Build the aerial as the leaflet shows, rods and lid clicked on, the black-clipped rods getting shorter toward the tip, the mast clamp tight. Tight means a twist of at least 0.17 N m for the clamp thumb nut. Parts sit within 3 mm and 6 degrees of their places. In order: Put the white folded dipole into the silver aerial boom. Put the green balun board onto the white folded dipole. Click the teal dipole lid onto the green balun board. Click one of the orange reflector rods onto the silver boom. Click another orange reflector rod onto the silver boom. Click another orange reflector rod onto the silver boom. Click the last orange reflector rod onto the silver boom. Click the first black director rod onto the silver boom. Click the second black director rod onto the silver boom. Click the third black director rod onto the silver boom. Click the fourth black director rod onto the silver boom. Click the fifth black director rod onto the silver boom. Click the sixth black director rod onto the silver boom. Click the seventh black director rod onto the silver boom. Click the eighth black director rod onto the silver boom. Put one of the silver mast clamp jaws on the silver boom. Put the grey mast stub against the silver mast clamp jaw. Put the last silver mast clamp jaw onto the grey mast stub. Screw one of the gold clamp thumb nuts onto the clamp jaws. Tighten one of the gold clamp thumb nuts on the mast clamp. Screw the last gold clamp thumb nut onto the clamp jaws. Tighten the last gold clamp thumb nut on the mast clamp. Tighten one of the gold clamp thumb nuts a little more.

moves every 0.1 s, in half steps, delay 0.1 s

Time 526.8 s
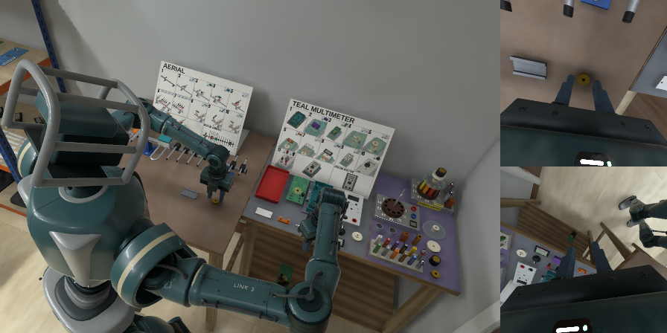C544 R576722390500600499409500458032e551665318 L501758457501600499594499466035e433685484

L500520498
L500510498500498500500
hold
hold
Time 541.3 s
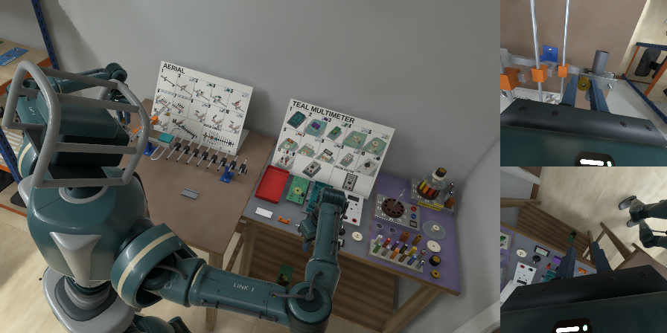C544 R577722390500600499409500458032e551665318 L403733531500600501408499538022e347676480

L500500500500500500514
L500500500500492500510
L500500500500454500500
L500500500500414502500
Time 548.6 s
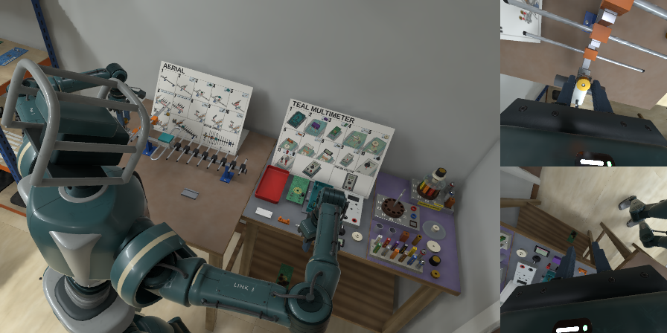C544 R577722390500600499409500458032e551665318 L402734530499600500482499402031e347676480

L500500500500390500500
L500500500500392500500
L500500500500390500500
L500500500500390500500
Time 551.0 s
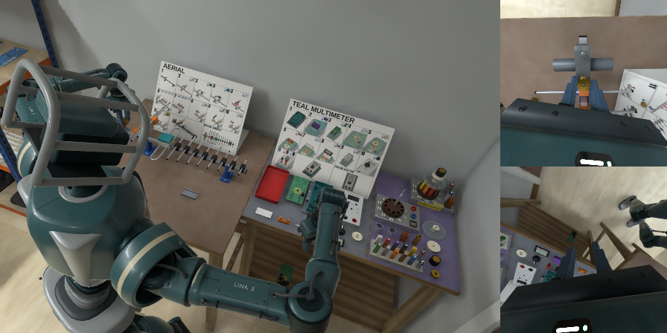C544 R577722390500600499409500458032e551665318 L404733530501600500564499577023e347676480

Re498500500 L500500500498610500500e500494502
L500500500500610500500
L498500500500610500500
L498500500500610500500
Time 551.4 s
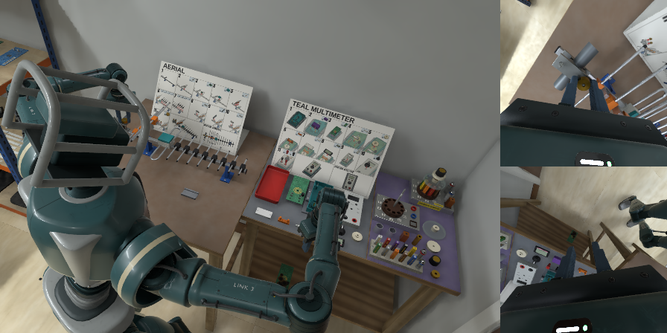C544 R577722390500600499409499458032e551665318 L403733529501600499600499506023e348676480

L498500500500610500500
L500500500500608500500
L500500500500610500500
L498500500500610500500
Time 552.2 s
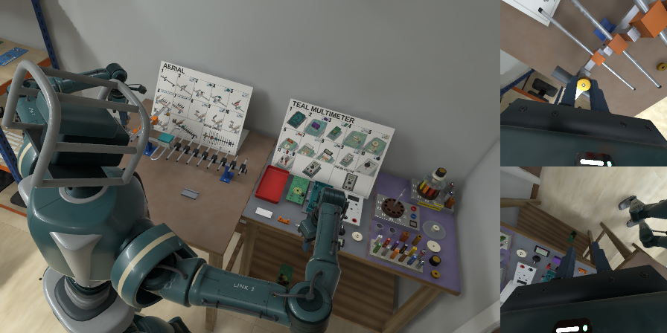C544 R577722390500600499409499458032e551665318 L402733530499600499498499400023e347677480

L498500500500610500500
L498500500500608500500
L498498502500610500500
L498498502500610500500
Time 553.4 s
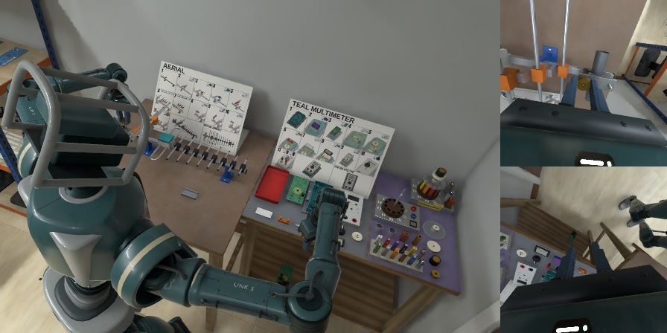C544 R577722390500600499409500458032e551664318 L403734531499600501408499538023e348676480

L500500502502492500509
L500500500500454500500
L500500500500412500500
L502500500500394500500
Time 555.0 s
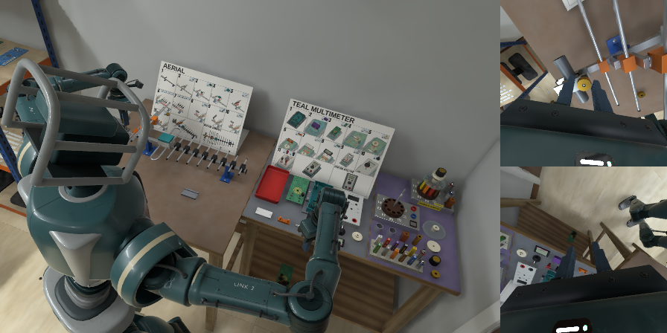C544 R577722390500600499409500458032e551664318 L402734530500600499560499420032e348676480

L502500500500390500500
L500500500500392500500
L500500500500390500500
L498500500500390500500
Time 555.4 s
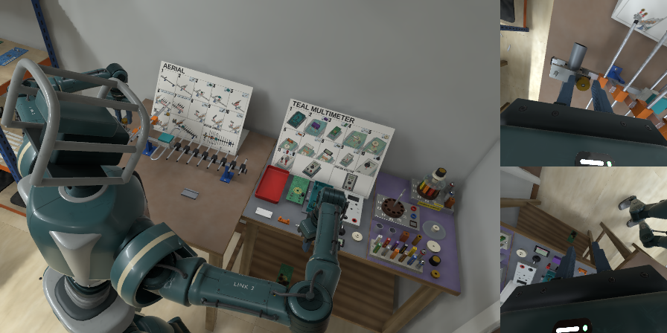C544 R577722390500600499409499458032e551664318 L403734529500600499599499490032e348676480

Re498500500 L500500500500390500500e500494500
L500500500500390500500
L500498500502390500500
L500500498500392500500
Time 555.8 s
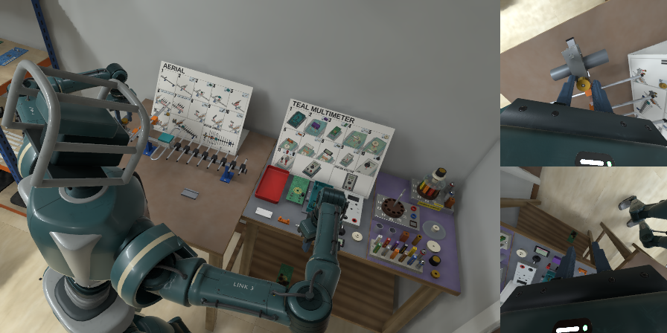C544 R577722390500600499409500458032e551664318 L404734530501600500574499567032e348676480

L500500500500390500500
L500500500500390500500
L500500500500398500485
L500500500500436500500
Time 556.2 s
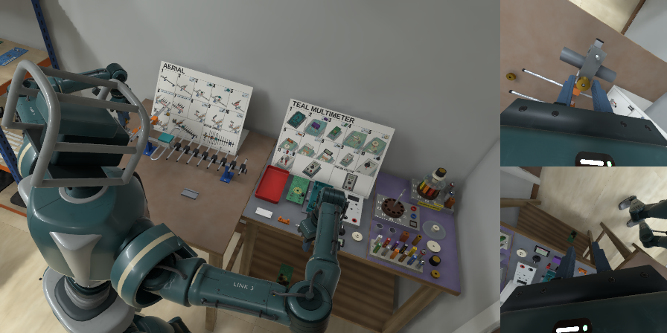C544 R577722390500600499409500458032e551664318 L404734530501600501502499600032e348676480

L500500500500484500500
L500500502502538500500
L500500502500582500500
L500500500500598500500
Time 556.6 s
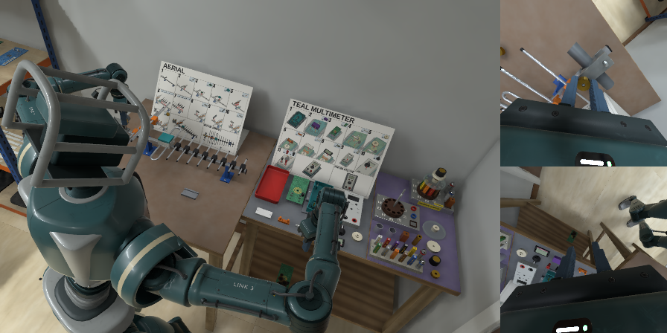C544 R577722390500600499409500458032e551664318 L404734530501600501486499599023e348676480

L500500500500600500500e498496500
Re502508502 L500500500500602500500
L500500500500602500500
L500500500500600500500
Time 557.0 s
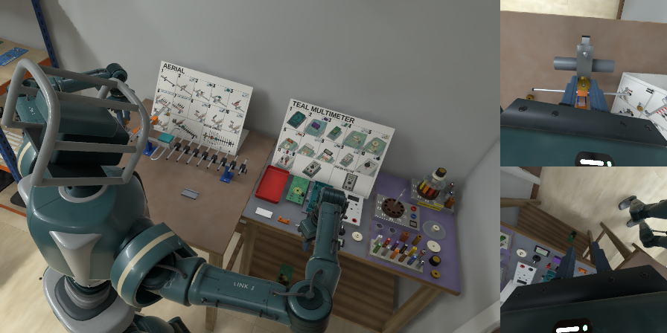C544 R576721391500600499409500457032e551664318 L404734530501600500557499582023e348676480

L500500500500600500500
L500500500500602500500
Re500500502 L500500500500602500500e500494500
L500500500500600500500
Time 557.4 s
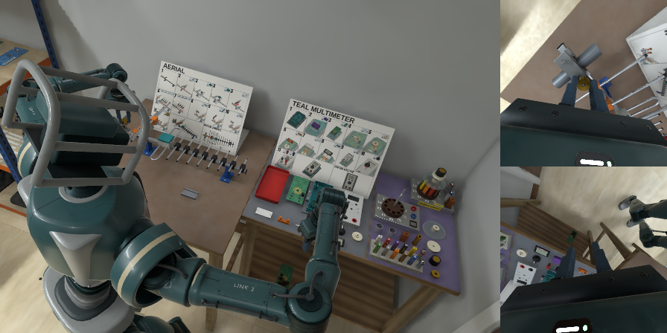C544 R577722390500600499409500458032e551665318 L404734529501600499598499520023e348677480

L500500500498600500500
L500500500498602500500
L500500500500602500500
L500500500500600500500
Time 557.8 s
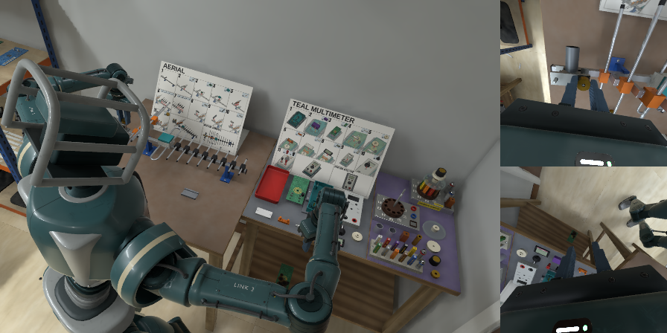C544 R577722390500600499409500458032e551665318 L403734529500600498585499447023e348676480

L500500500500602500500
L500500500500600500500
L498500500500600500500
L498500500500602500500
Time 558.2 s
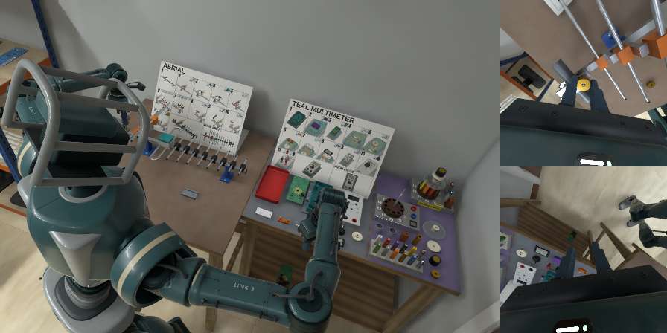C544 R577722390500600499409500458032e551665318 L402734530499600499525499403022e348676480

L498500500500594500514
L500500500500560500511
L500500500500514500500
Re498500500 L502500500500458500500e502492502
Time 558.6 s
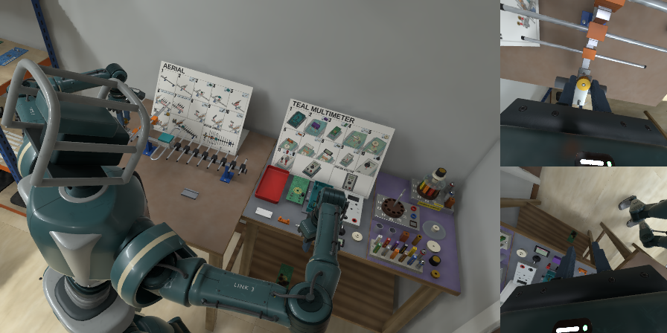C544 R577722390500600499409500458032e551665318 L402734530499600500463499407032e347677480

L500500500500416500500
L500498500500398500500
L500502500500400500500
L500500500500436500500
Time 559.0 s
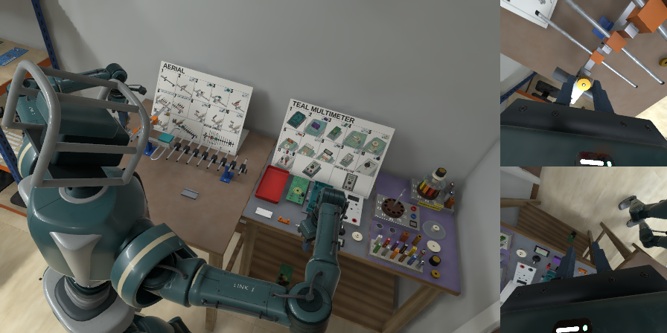C544 R577722390500600499409499458032e551665318 L402734530499600499513499401033e347676480

L500500500500478500500
hold
hold
L500486500
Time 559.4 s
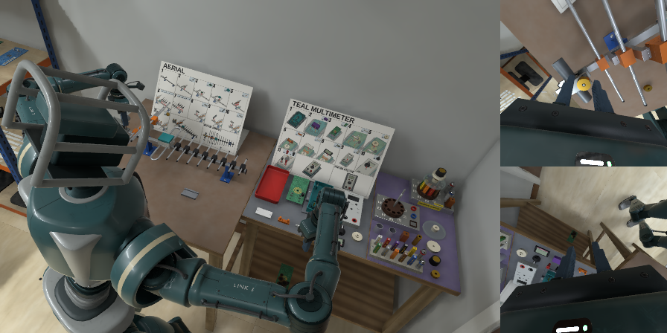C544 R577722390500600499409500458032e551665318 L402734530499600499540499408033e348676480

L502474498500498500500
L503472490500490500500
L506478477500480500504
L507478455500472500500
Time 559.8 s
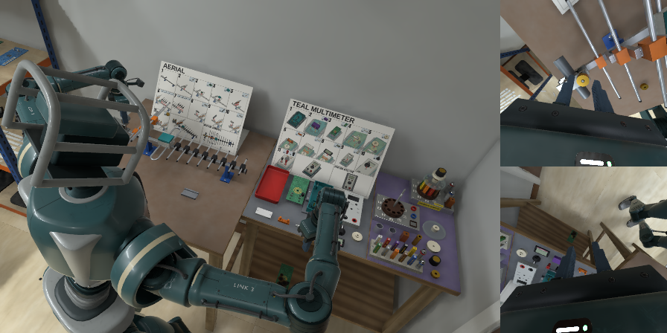C544 R577722390500600499409500458032e551665318 L403730529499600499543500410033e347676480

L507476433500466500500
L506476419500464500500
L505480415498464500505
L505490415498464500500
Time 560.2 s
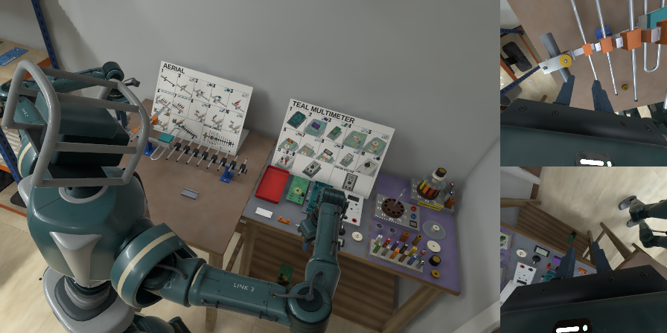C544 R577722390500600499409499458032e551665318 L404724515499600500563500423036e342675475

L503498417498464500497
L504508423498464498500
L507516431498464498500
L510524441500464500500
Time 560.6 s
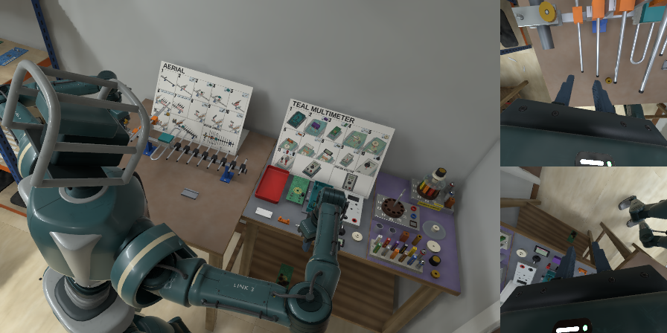C544 R577722390500600499409499458032e551665318 L406724497500600499582499443035e337676470

L515532448500464500500
L519538452498464500500
L521544456498464500500
L524552459500466500500
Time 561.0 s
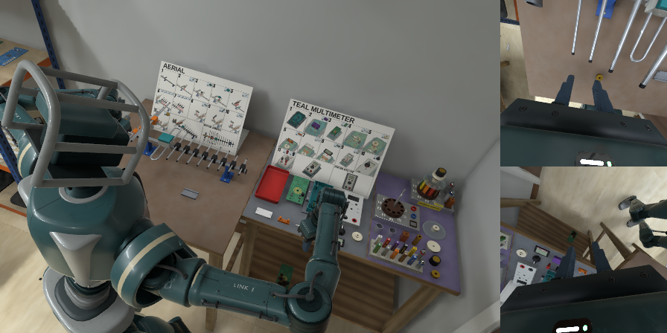C544 R577722390500600499409500458032e551665318 L409730485500600499594500467035e336676469

L530556461500464498500
L532556464500464498500
L531556469500464500500
L530556475500466500500
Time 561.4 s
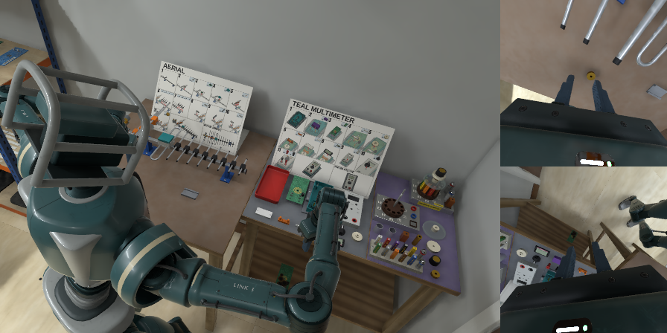C544 R577722390500600499409500458032e551665318 L415742477501600499600499493035e341677474

L526556479500468498500e537508530
L515546488500478498500
L506534497500488498500
L500518498500494500500
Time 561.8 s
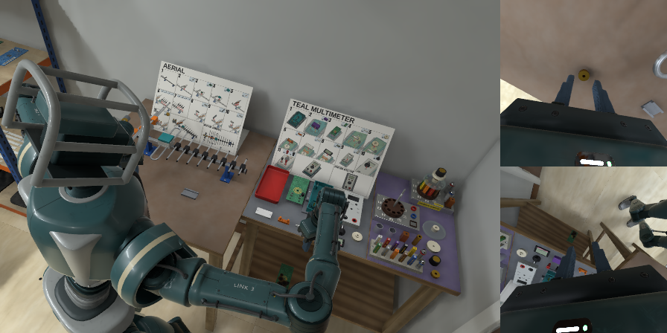C544 R577722390500600499409500458032e551665318 L420754472501600499599499515035e348679480

hold
L500500500
hold
L500502500
L500516500
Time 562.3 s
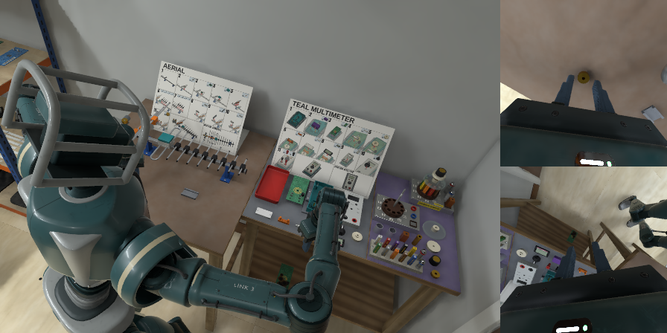C544 R577722390500600499409500458032e551665318 L421756472501600499598499518035e349680481

L502528500
L500530500
L498522500
L498512500
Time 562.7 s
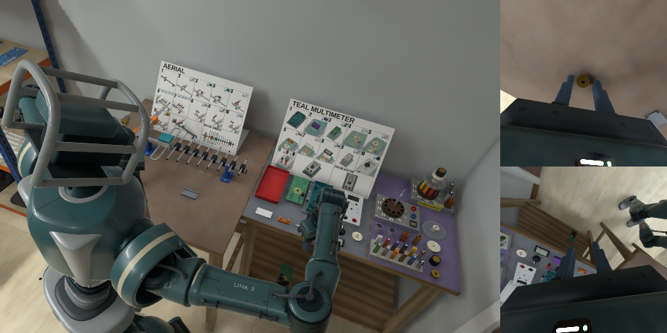C544 R577722390500600499409499458032e551665318 L421761472501600499598499518035e350681482

hold
hold
L500500500500500500481
hold
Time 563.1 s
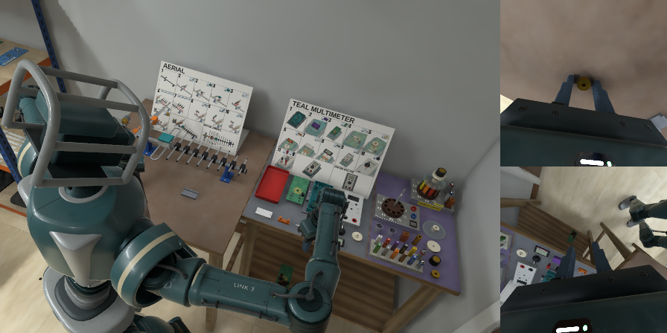C544 R577722390500600499409500458032e551665318 L420762472501600499598499518035e351681482

hold
hold
L500498500
L500486500
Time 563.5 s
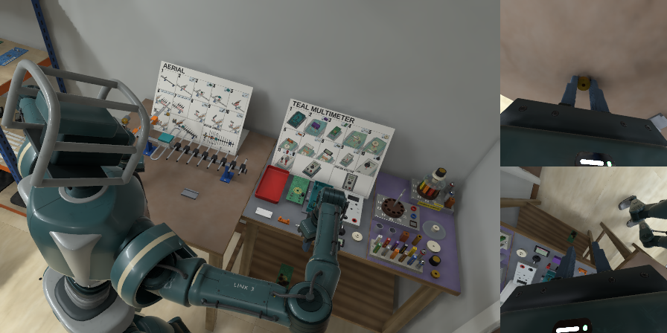C544 R577722390500600499409500458032e551665318 L420762472501600499598499518022e351681482

L502472500500498500500
L502452502500490500500
L502434504500482500500
L503416508500478500500
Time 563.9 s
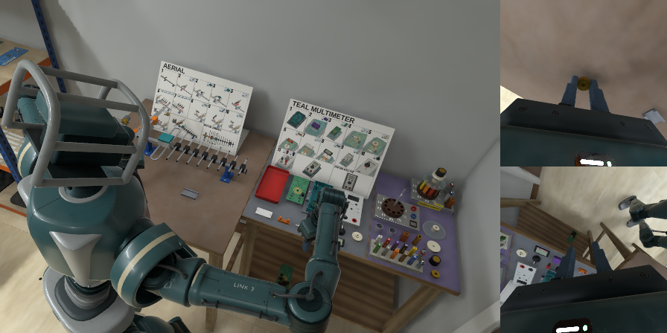C544 R577722390500600499409499458032e551665318 L421756472501600499598499521022e349680481

L501404512500478500500
L492400521500476500500
L481406532500474500500
L469416546498472500500
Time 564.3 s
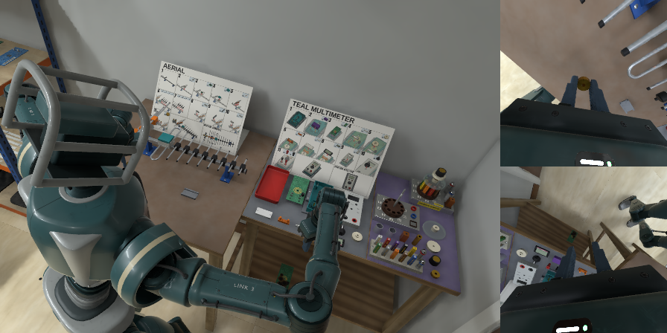C544 R577722390500600499409499458032e551665318 L420736475502600500593499538022e345676478

L457426555498470502500
L449444568500468502500
L446462576500466500500
L443478584500466500500
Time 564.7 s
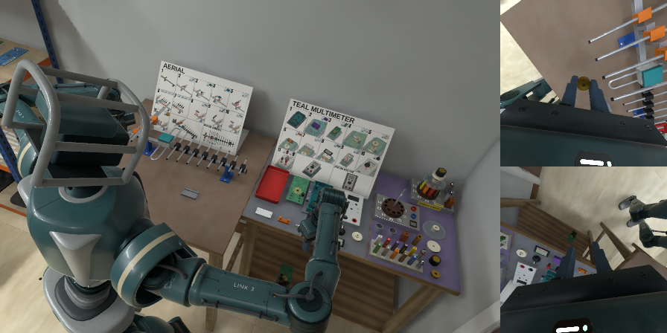C544 R577722390500600499409499458032e551665318 L412720487502600500582499557022e338675472

L445492590502466502500
L451508592502466502500
L454516593502466500500
L459522593500466500500
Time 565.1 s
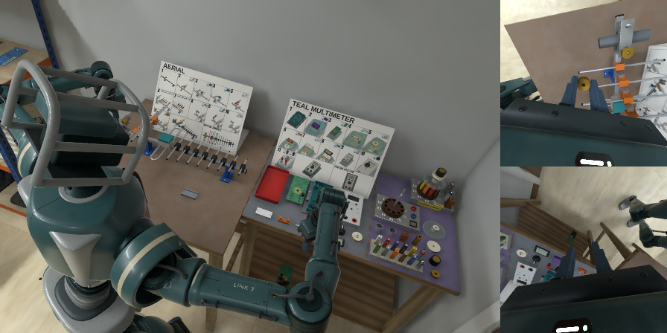C544 R577722390500600499409500458032e551665318 L401718506502600500564499576022e336675469

L468526594500466502500
L479528589502468502500
L484528580502472502500
L490528555502480502500
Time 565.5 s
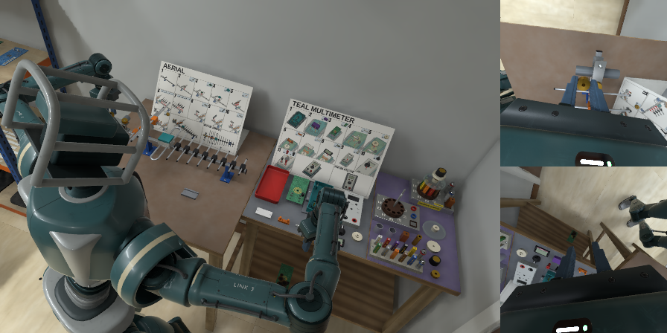C544 R577722390500600499409500458032e551665318 L393723526502600499543500590022e340675473

L497526526502490500500
L501516508502496500500
L500504502
hold
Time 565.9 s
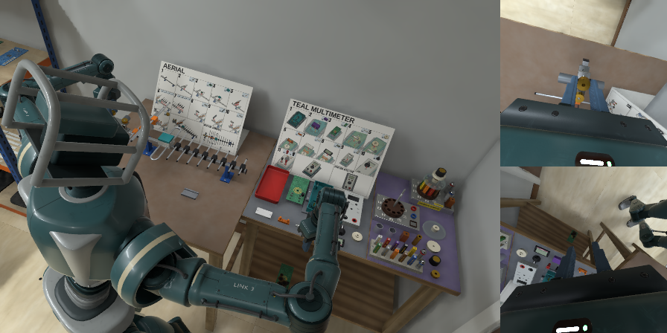C544 R577722390500600499409500458032e551665318 L392728534501600500534499594022e343676476

hold
L502506500
L504512500
L504514500
L500512500
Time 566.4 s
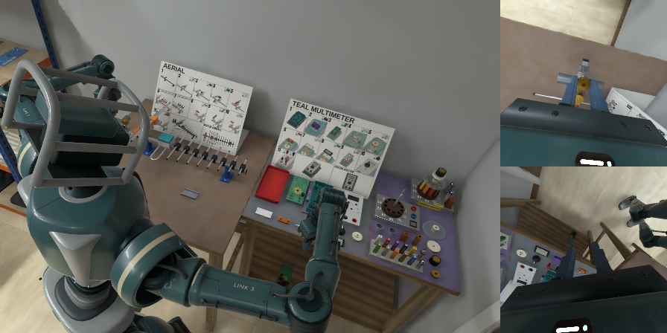C544 R577722390500600499409500458032e551665318 L392729534501600500534499594022e343676477

L498510500
L500508500
L500506500
L500502500
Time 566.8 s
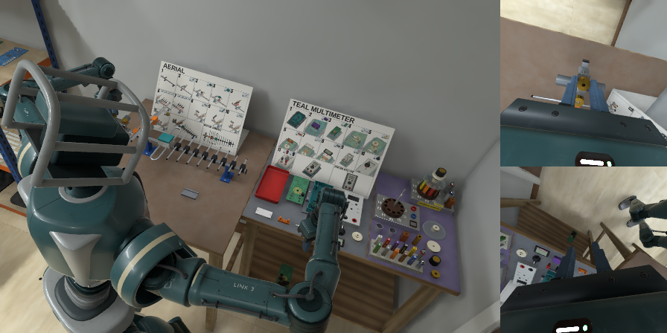C544 R577722390500600499409500458032e551665318 L392731534501600500534499594022e343676477

hold
hold
L502504500
L502508502500508500500
L502508500500542500500
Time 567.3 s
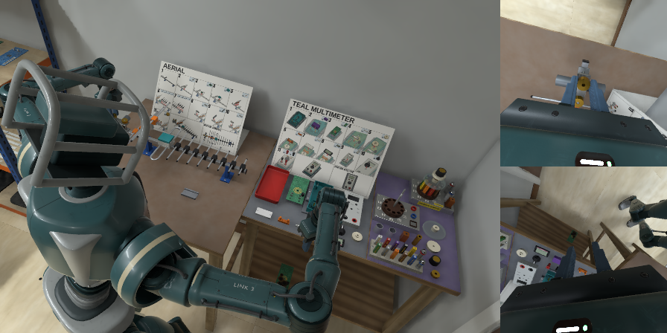C544 R577722390500600499409500458032e551665318 L392732534501600500534499594022e343676477

L502504500500580500500
L502504500500600500500
L502504500500604498500
L502504500500604498500
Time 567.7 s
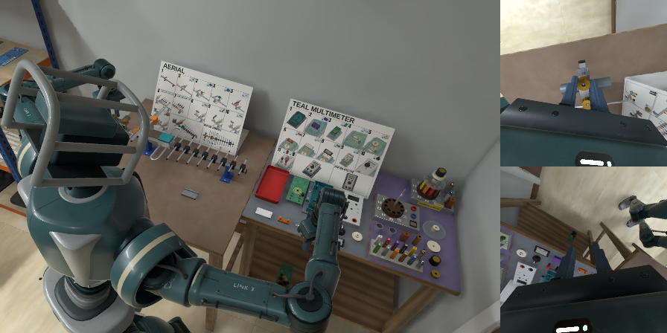C544 R576722390500600499409500458032e551665318 L392733534501600500575499567022e344676477

L502502500500602500500
L502502500500604500500
L502502500500604500500
L502502500500602500500
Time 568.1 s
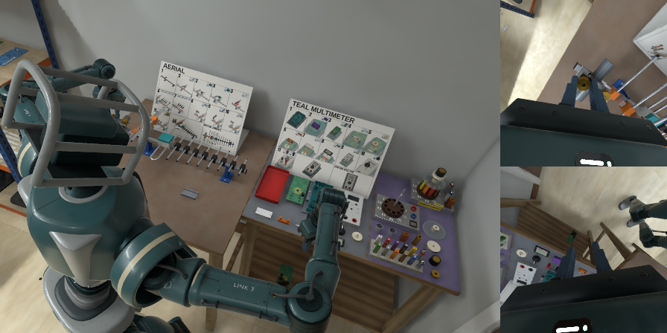C544 R576722390500600499409500458032e551665318 L392733533501600499600499495022e343677477

L502502500500602500500
L502502500500602500500
L500502500500602500500
L500502500500604500500
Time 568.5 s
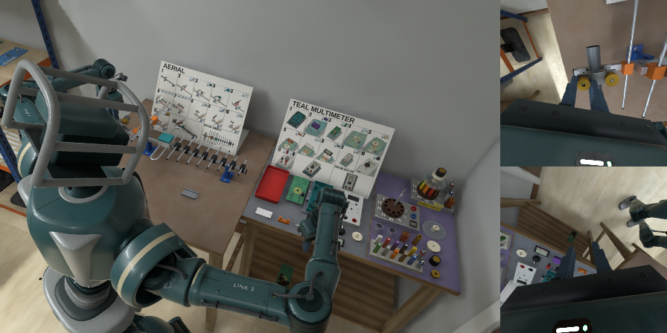C544 R576722390500600499409500458032e551665318 L391733534500600499569499427022e343677477

L500502500500600500500
L500502500500600500500
L500502502500604500500
L500504502500604500500
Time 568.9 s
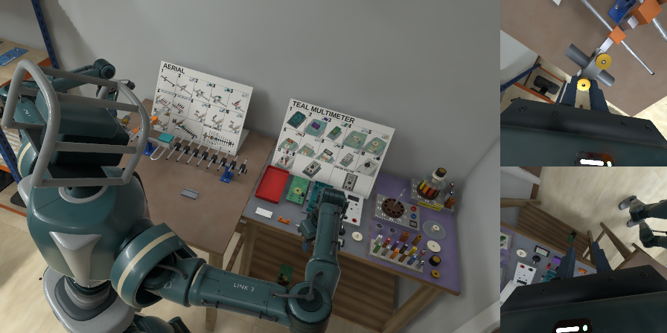C544 R577722390500600499409500458032e551665318 L391733534499600499499499400022e343677477

L500504500500602500500
L500504500500600500500
L500504502500602500500
L500504502500602500500
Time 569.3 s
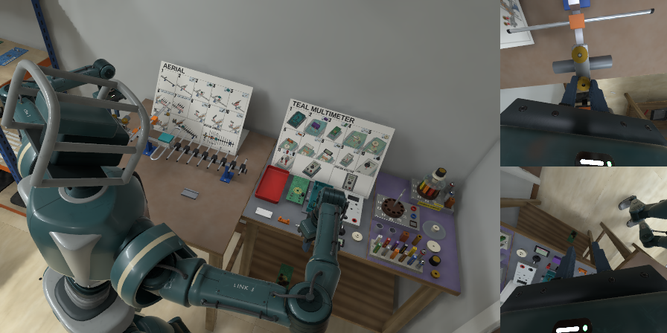C544 R577722390500600499409500458032e551665318 L391733535499600500429499429022e343677477

L500504502500604500500
L500504502500602500500
L500504502500594500500
L500502502500558500500
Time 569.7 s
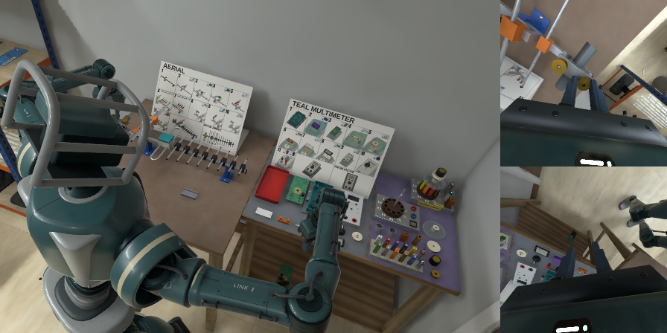C544 R576722390500600499409500458032e551665318 L391733535499600501400499499022e343677477

L500502502500522500500
hold
hold
L500504502500500500514
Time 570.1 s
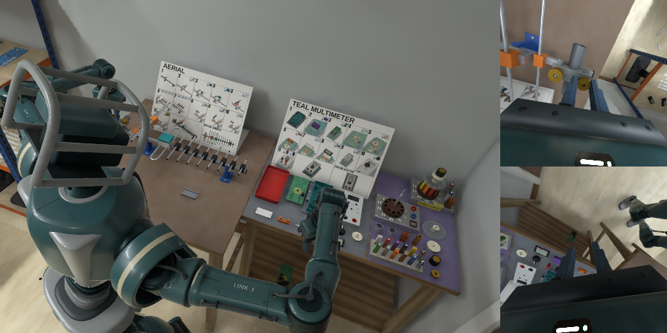C544 R576722390500600499409500458032e551665318 L392733535500600501403499525022e343677477

L500504502500492500510
L500502502500454500500
L500498500500412500500
L500498500500394500500
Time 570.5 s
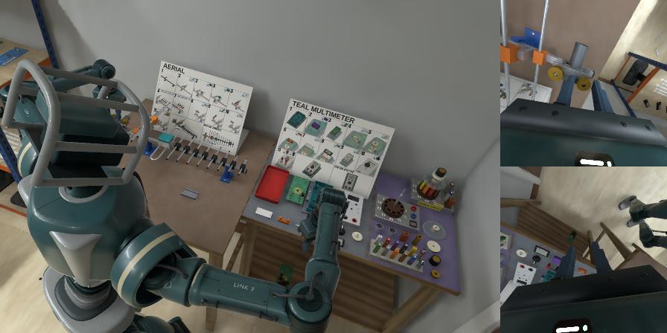C544 R577722390500600499409499458032e551665318 L392733535499600501401499511032e343677477

L500500500500390500500
L502500500500392500500
L502500500500390500500
L502500500500390500500
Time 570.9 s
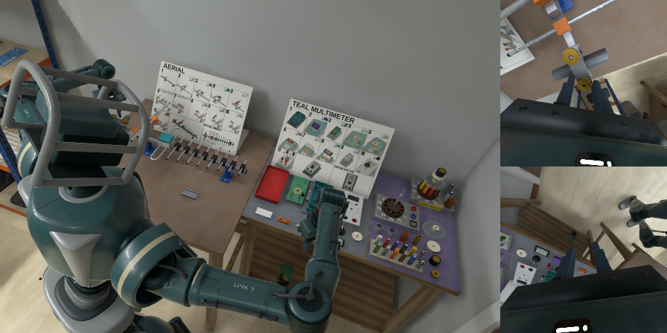C544 R577722390500600499409500458032e551665318 L391733535499600500423499436032e343677477

L500500500500390500500
L500500500500390500500
L500502500498390500500
L500502500498390500500
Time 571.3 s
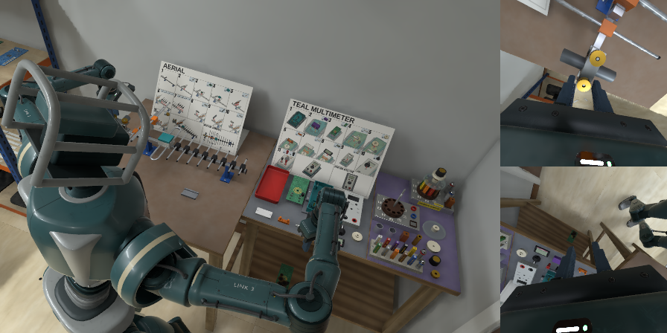C544 R577722390500600499409500458032e551665318 L391733534499600500495500400032e343678477

L500500500500392500500
L500498500500390500500
L498500500500390500500
L498500500500390500500
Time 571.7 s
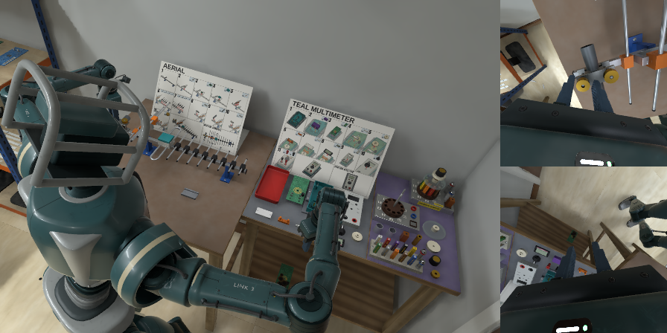C544 R577722390500600499409500458032e551665318 L391733534500600499570499429032e344678477

L498500500500390500500
L500500500500388500500
L500500500500390500500
L500500500500392500500
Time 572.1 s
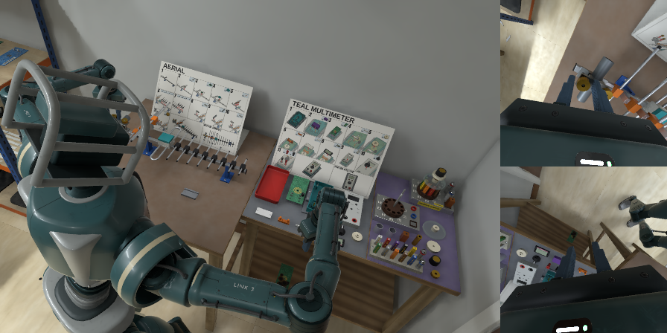C544 R577722390500600499409500458032e551665318 L392733533501600499600499505032e344678477

L500500500500390500500
L500500500500390500500
L500500500500390500500
L500500500500390500500
